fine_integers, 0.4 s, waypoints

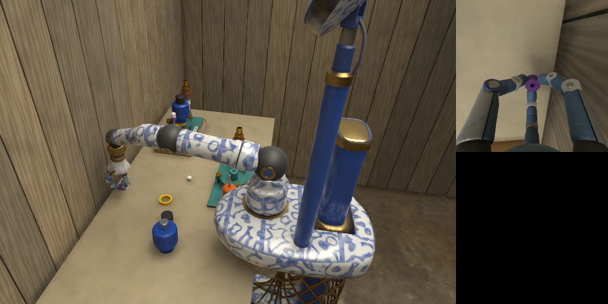R 686 -178 52, 7 0 -100, 86 -51 6, 20, tips 0 -17 146, 16 10 146, -16 9 146. Base. Camera 82 879 1042, 11 -81 -57, -99 -15 3
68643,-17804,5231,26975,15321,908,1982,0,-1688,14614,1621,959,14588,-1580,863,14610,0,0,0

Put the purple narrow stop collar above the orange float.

68675,-17786,5200,26979,15322,907,538,0,-470,14073,68,198,13789,-134,-90,13798,-5841,-1026,1
